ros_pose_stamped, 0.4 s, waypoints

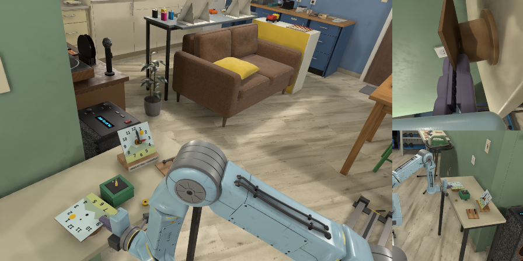R 651 239 50, 98 20 -7, -7 -3 -100, 2. Base. Camera 156 480 729, 53 -65 -55, -73 -68 10
pose: {position: {x: 0.6515, y: 0.2389, z: 0.0498}, orientation: {x: -0.572, y: 0.458, z: -0.435, w: 0.523}}
gripper: {position: 0.0019}
base: {forward: 0.0000, left: 0.0000, turn_left: 0.000}

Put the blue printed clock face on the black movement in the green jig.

pose: {position: {x: 0.6521, y: 0.2413, z: 0.0544}, orientation: {x: -0.561, y: 0.470, z: -0.447, w: 0.515}}
gripper: {position: 0.0006}
base: {forward: 0.0000, left: 0.0002, turn_left: 0.000}
